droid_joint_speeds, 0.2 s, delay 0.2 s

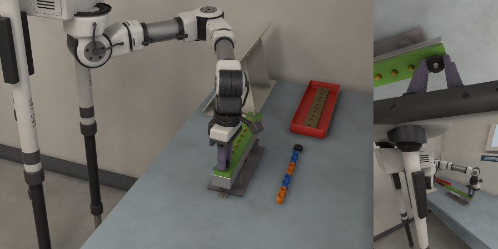R joints -46 96 95 116 87 83 116, 672 -91 117, 0 0 -100, -9 -100 0, 27. Torso joints 686. Base. Camera 921 -1127 797, -29 83 -47, 94 34 3

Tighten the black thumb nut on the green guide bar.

[0.00, 0.00, 0.00, -0.01, 0.00, 0.00, 0.32, 1.00, 0.000, 0.000, 0.000, 0.00]
